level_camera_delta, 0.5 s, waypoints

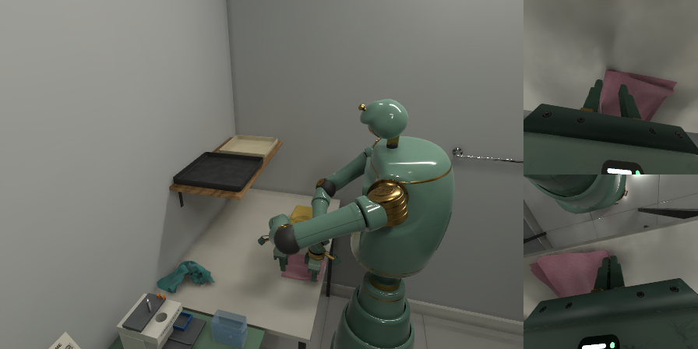R 188 987 1041, -4 100 3, -30 2 -95, 2. L 65 952 1082, 8 100 0, 31 -3 95, 30. Base. Camera 1010, -1 43 90, 100 3 0

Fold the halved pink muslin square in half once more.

R500503503497500498512 L499494501498500500500 B500500500
